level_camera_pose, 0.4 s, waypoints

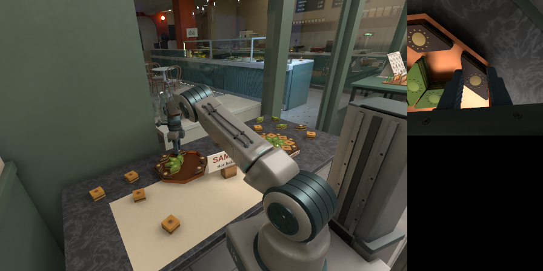R -165 519 898, 0 100 0, 19 0 98, 30. Base. Camera 1415, -3 44 90, 100 6 0
R459630474500600500519500598030 B500500500

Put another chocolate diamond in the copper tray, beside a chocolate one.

R459630474500600500518500598029
